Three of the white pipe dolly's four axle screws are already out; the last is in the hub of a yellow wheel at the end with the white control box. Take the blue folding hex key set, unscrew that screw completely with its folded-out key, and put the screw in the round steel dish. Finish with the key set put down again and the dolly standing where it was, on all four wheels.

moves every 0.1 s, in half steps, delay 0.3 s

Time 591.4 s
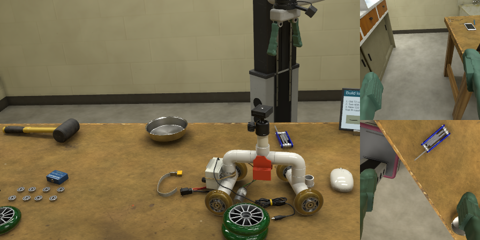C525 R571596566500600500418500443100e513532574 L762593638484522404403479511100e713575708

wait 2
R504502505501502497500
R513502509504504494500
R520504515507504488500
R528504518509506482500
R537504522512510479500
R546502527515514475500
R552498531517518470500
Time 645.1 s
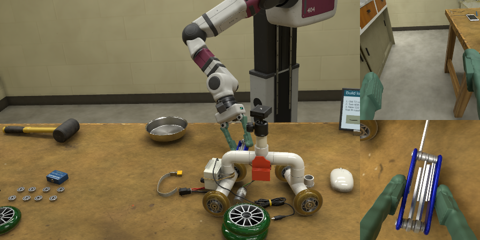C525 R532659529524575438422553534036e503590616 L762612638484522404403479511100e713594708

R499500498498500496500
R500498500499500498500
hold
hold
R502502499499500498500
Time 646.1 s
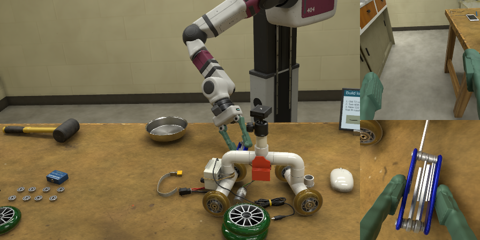C525 R532660528530570435427561532036e503591617 L762612638484522404403479511100e713594708

R498500501498500496500
R497500499497500495500
hold
R499500498498500496500
R499500498497500495500
hold
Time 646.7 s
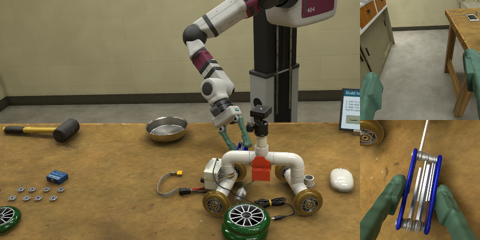C525 R532660528532568435429563531036e503591617 L762612638484522404403479511100e713594708

R498500496498500496500
hold
hold
hold
hold
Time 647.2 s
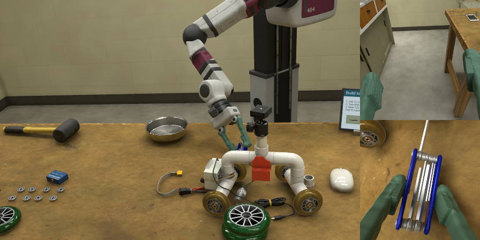C525 R531660528535566434432567530036e503591617 L762612638484522404403479511100e713594708

hold
hold
R498498501503500507500
R498496501507500514500
R500496500513500523500
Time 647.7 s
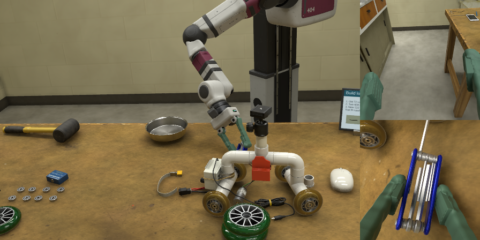C525 R531660528535566433432567530036e503591617 L762612638484522404403479511100e713594708

R502496499515498531500
R500496500515498533500
R500494500515500533500
R502494499514500533500
R502496499514500533500
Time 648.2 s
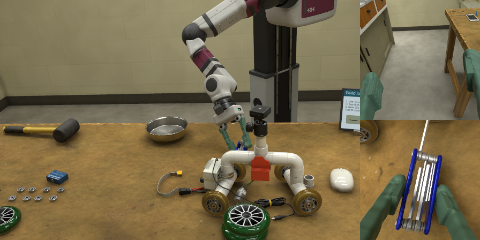C525 R531659528523576439422551535036e503590614 L762612638484522404403479511100e713594708

R502496499514498533500
R502496499515498533500
R502494499515500533500
R502496499514500533500
R502496499514500533500
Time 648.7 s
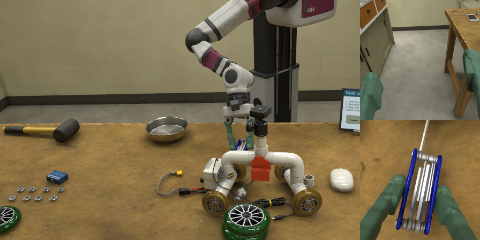C525 R531658528497587451410519540036e506595608 L762612638484522404403479511100e713594708

R502496499514498535500
R502496499514498535500
R504498498514500535500
R504498498514500533500
R504498498515500533500
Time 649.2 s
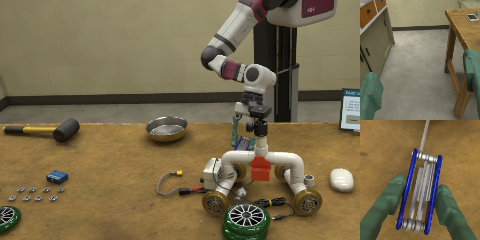C525 R531657527472588462409488540036e519610601 L762612638484522404403479511100e713594708

R502498499516500534500
R504498498514500535500
R504498500515498533500
R504498500515498533500
R504500500514498533500
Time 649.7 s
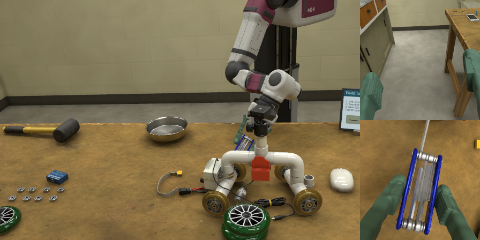C525 R532657527442577475420451536036e539622595 L762612638484522404403479511100e713594708

R504500498514500535500
R504498498515500533500
R504498498515500533500
R502500499515498533500
R502500499515498533500
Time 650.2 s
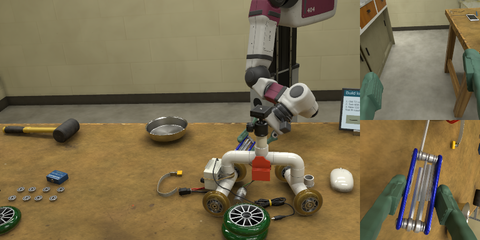C525 R533656527419557484441424527036e556626591 L762612638484522404403479511100e713594708

R504500500515500533500
R504500500515500533500
R502500499513500532500
R503500501514500529500
R504500503
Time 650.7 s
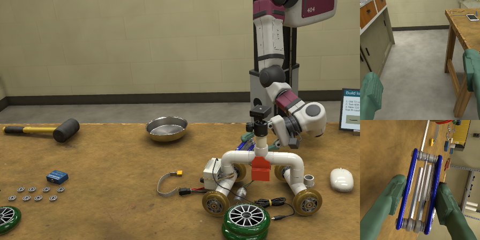C525 R534656526405530491469406514036e567625586 L762612638484522404403479511100e713594708

R503500507499500498500
R501500511493500486500
R498498510488500475500
R496498506482500462500
R495500504477500451500
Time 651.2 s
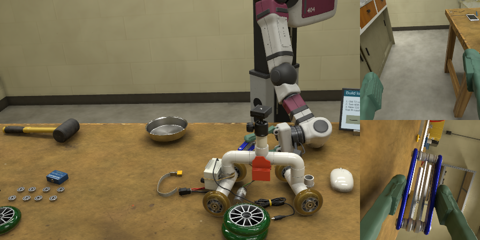C525 R535656527401513493486401506036e574623582 L762612638484522404403479511100e713594708

R493500503474502446500
R493498503473502442500
R495500503472500440500
R496500500472500440500
R496500500473500438500
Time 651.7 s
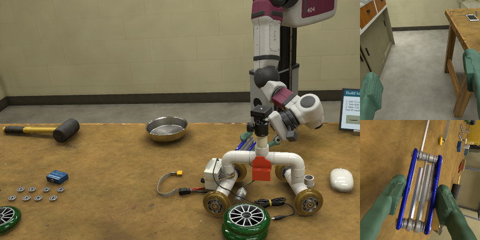C525 R534657529414548487450416522036e560626591 L762612638484522404403479511100e713594708

R496502500473500438500
R496504500473500438500
R496504502473500438500
R497504504473500438500
R499504503472500436500
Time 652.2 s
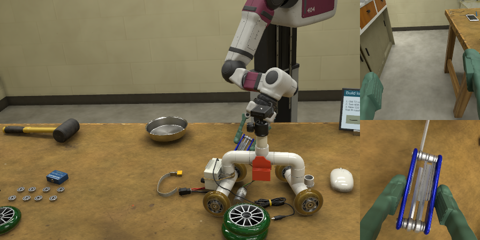C525 R533657529453583469414465538036e531619600 L762612638484521404403479511100e713594708

R500504500472500440500
R498502501474500446500
R497502499479498457500
R496502495482498466500
R496502495487500477500
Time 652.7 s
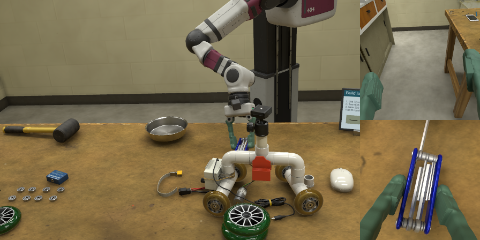C525 R532659530503585448412527539036e505593611 L762612638484521404403479511100e713594708

R496500497491502486500
R499500498496502491500
R499500498497500493500
hold
hold
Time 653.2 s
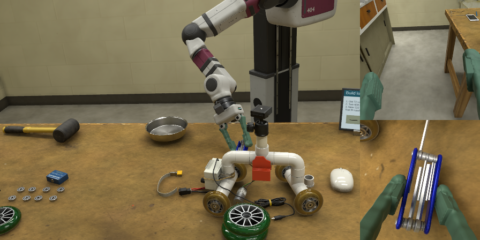C525 R532660529526574438424555533036e503590616 L762612638484522404403479511100e713594708

hold
R499498498499500498500
R501498497497500495500
R501500497497500495500
R499500498498500496500
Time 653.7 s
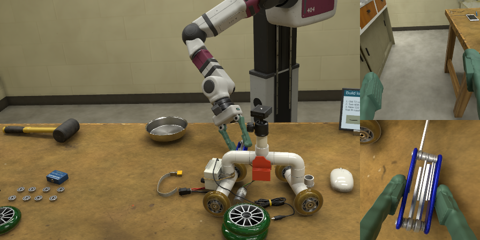C525 R531660529529571436426559533036e503590616 L762612638484522404403479511100e713594708

R497500499498500496500
R497500499498500496500
R499500498498500496500
R499500498498500496500
R499500498498500496500
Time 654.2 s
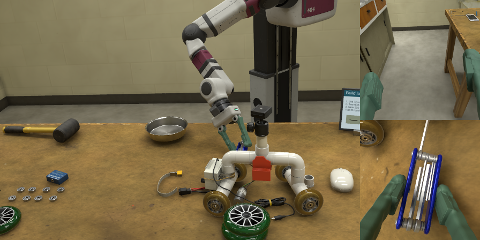C525 R531660528533569435429563531036e503590616 L762612638484522404403479511100e713594708

R499500498498500496500
hold
hold
R500500500503500507500
R500500500505500515500
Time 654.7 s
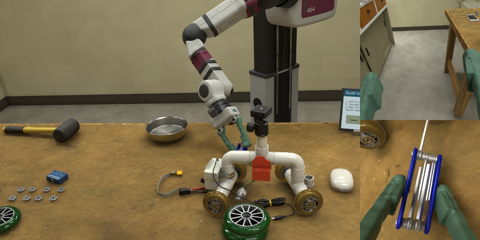C525 R531660528535566434431566530036e503591616 L762612638484522404403479511100e713594708

R502500499509502524500
R502498499512500530500
R500494500515500533500
R500494500515498533500
R502496499514498533500
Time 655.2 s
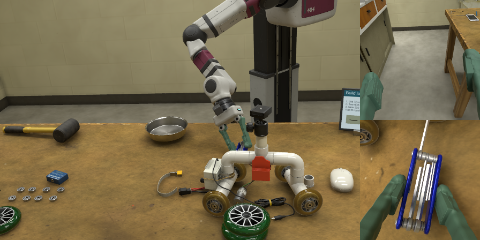C525 R531660528524574437423554534036e503591616 L762612638484522404403479511100e713594708

R502496499514500533500
R502496499515500533500
R502496499515498533500
R502496499514498533500
R502496499514500533500
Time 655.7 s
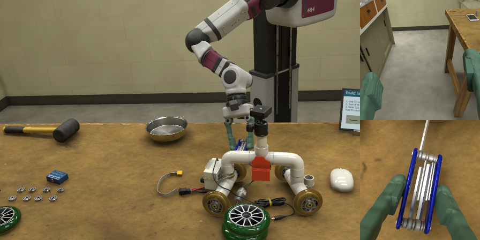C525 R531659528498586449411522540036e505594610 L762612638484522404403479511100e713594708

R501496497514500533500
R501496497514498533500
R503498496514498535500
R503498496514500535500
R503498496514500533500
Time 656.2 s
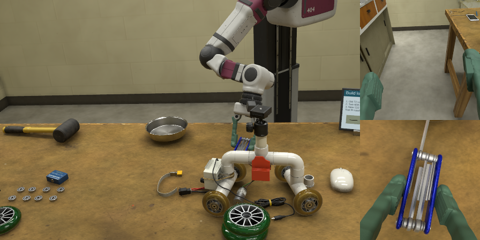C525 R531658528471587461409488540036e516607603 L762612638484522404403479511100e713594708

R503498496514498533500
R503498496514498535500
R503498496514498535500
R504498498515500533500
R504498498515500533500
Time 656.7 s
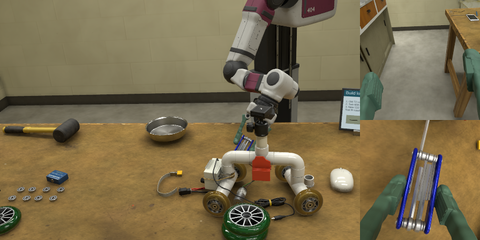C525 R532657527444578472419454536036e536621598 L762612638484522404403479511100e713594708

R502500499514498533500
R504500498514498533500
R504498498515498533500
R504498498515500533500
R504500498515500533500
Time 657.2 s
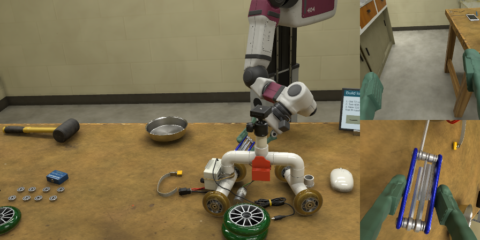C525 R533657527421559482439426527036e553626593 L762612638484522404403479511100e713594708

R504500498515498533500
R504500498515498531500
R502500499515500531500
R502500499515500533500
R503500501514500529500
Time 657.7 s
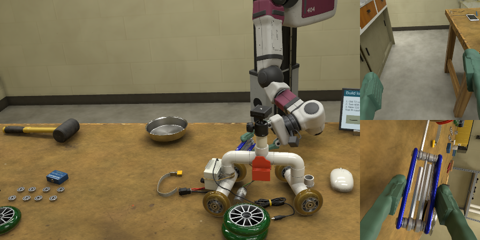C525 R534656526406533489466407515036e565626588 L762612638484522404403479511100e713594708

R504500503507498514500
R503500507500500500500
R501500511493500486500
R498498510488500475500
R496498506482500462500
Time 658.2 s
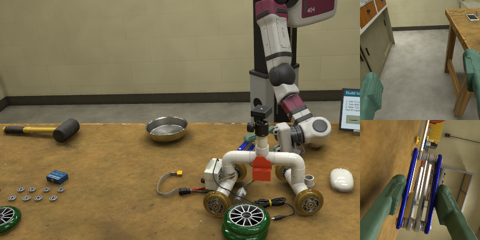C525 R535656526401512490487401505036e573623582 L762612638484522404403479511100e713594708

R495500504477502451500
R495500503475502443500
R495500503474500441500
R495500503472500440500
R494500501472502440500
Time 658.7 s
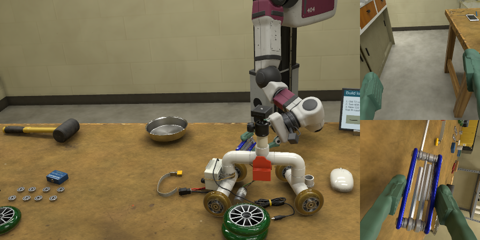C525 R534657528411544486454413520036e563626591 L762612638484522404403479511100e713594708

R496502500474500439500
R496502500473500438500
R496502500471500439500
R496504502473500438500
R499504503472500436500
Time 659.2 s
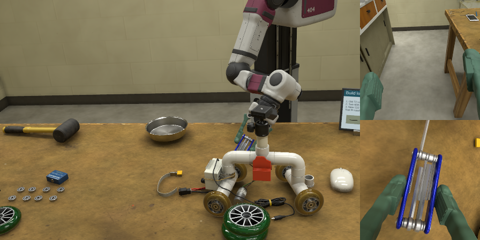C525 R533657529443578472419453535036e538622599 L762612638484521404403479511100e713594708

R501504502472500436500
R498504501474498439500
R498504501474498446500
R496502497479500457500
R496502495485500467500
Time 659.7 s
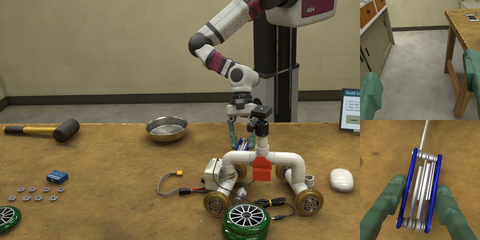C525 R532659529493587451410516540036e508598609 L762612638484521404403479511100e713594708

R496500495487500477500
R496500497491502486500
R499500498496500491500
R499500498497500493500
hold
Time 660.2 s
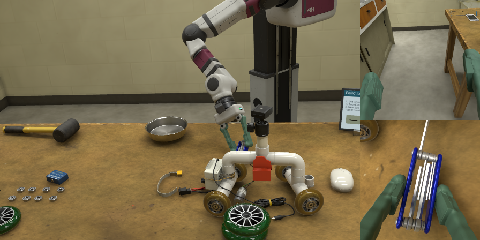C525 R532660529526573437424555533036e503590616 L762612638484522404403479511100e713594708

R499500498499500498500
hold
hold
R502500499499500498500
R502500499498500496500
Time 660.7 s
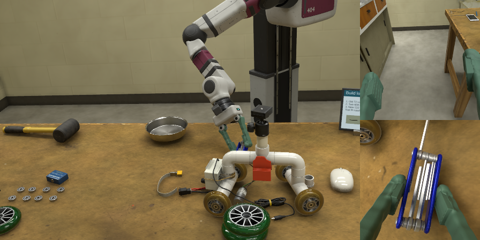C525 R532660529529571436426560532036e503591617 L762612638484522404403479511100e713594708

hold
R500500500
hold
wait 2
R500500500499500498500
R499500498498500496500
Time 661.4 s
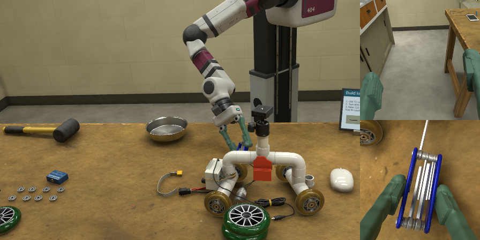C525 R532660528530570435427561532036e503591617 L762612638484522404403479511100e713594708

R499500498497500495500
R499500498
R499500498498500496500
R499500498498500496500
R499500498498500496500
R499498498498500496500
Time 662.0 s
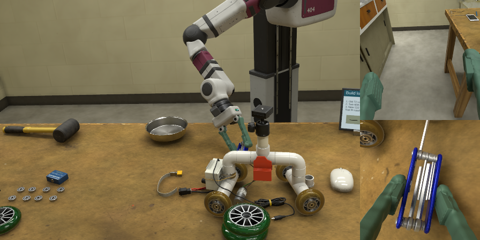C525 R532660528532568434429563531036e503592617 L762612638484522404403479511100e713594708

hold
hold
hold
R499500498502500508500
R499500498505500515500
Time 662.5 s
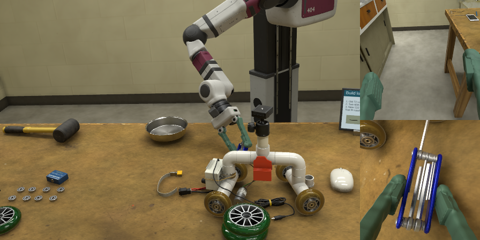C525 R532660528535566433431566530036e503591616 L762612638484522404403479511100e713594708

R499498498508500523500
R499496498512500530500
R501496497514498533500
R501496497514498533500
R501496497514498533500
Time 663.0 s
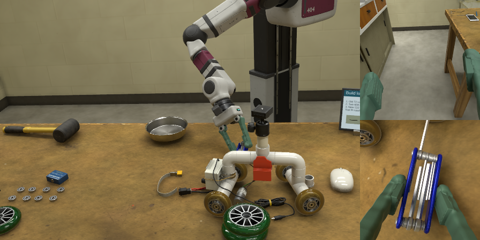C525 R531660528527572436425557533036e503591616 L762612638484522404403479511100e713594708

R501496497514500535500
R501496497514500535500
R501496497514498533500
R501496497514498533500
R503496496514498533500
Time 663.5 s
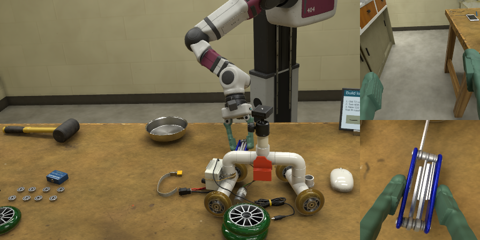C525 R532659528501585447411525538036e505594610 L762612638484522404403479511100e713594708

R502498495514498533500
R502498495514498535500
R503498496514500535500
R503498496514500535500
R503498496514498535500
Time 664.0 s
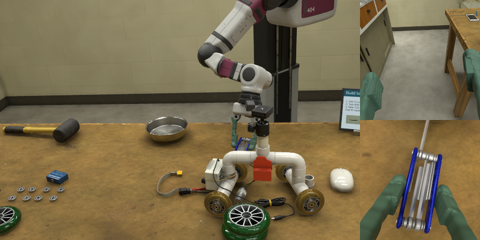C525 R532658527474587459408491539036e517608604 L762612638484522404403479511100e713594708

R503498496515498533500
R503498496515500533500
R504498498514500535500
R504498498514498535500
R504498498515498533500
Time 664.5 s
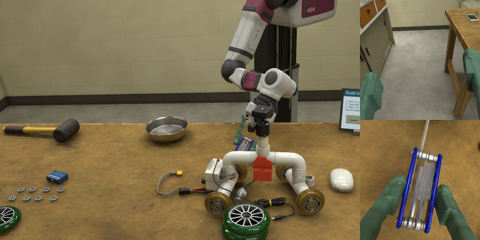C525 R532657527447579470417457536036e536621598 L762612638484522404403479511100e713594708

R504498498515498533500
R504500498515498533500
R505500497514498533500
R504500498515500533500
R504498498515500533500
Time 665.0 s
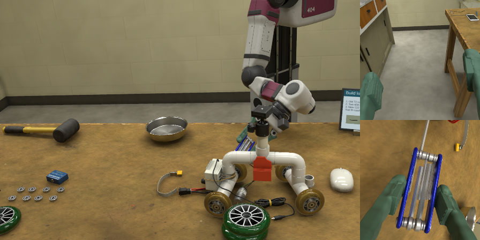C525 R533656527423561480436428527036e553626593 L762612638484522404403479511100e713594708

R504500498515498531500
R504500498515498531500
R504500500515500533500
R503500501515500533500
R503500501512498530500
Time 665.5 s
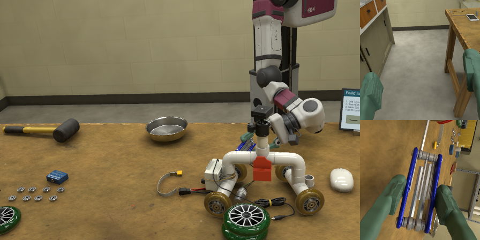C525 R534656526407536487463409516036e564626588 L762612638484522404403479511100e713594708

R504500503
R503498507499500498500
R502500510493502486500
R500500509491500476500
R496498506484500461500
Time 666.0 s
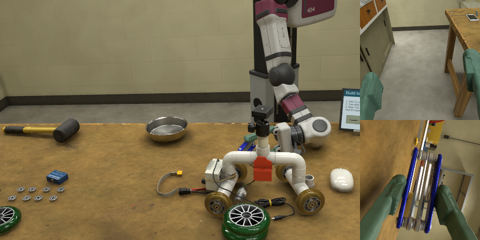C525 R535656526401512489488401505036e573623583 L762612638484522404403479511100e713594708

R494498505476502449500
R493500503474502444500
R494500501473500442500
R496500500474500439500
R496500500474500439500
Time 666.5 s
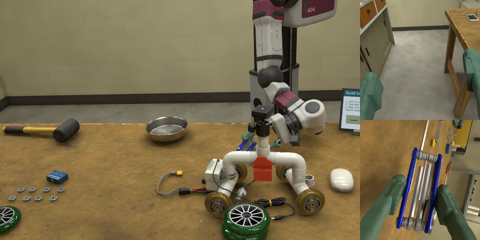C525 R535656528407535487464408515036e563627591 L762612638484522404403479511100e713594708

R494502501474500439500
R495502503473500438500
R496502502473500438500
R498504501473500438500
R498506501473500438500
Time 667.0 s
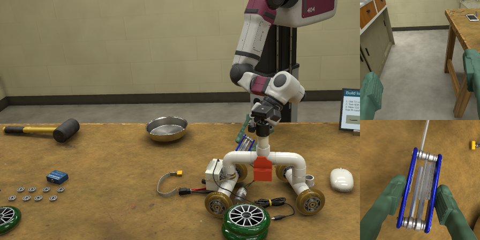C525 R533657528444577471418454535036e538622599 L762612638484522404403479511100e713594708

R501504502473500438500
R501502502474500439500
R498502501476498445500
R496502497479498457500
R496502495484500466500
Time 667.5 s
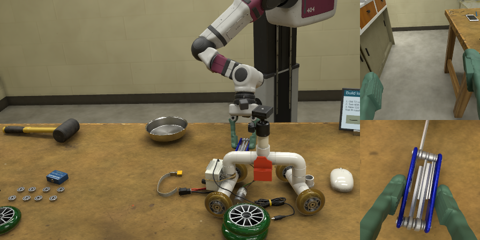C525 R533659529493587450409515539036e508598609 L762612638484521404403479511100e713594708

R496502495489502476500
R496502497491500486500
R497502499494500492500
R499500498497500493500
hold
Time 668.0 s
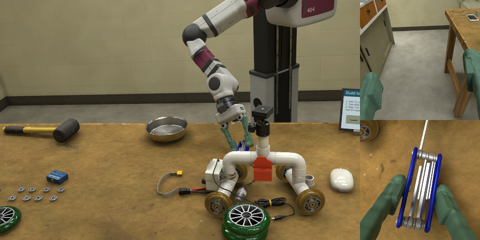C525 R532659529525574437423554533036e503591616 L762612638484522404403479511100e713594708

hold
hold
R498498501499500498500
R496498502498500496500
R496498502498500496500
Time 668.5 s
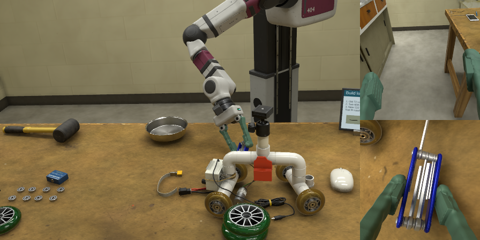C525 R532660528529571436426559532036e503591617 L762612638484522404403479511100e713594708

hold
R500500500
hold
hold
R502500499499500498500
R502500499498500496500
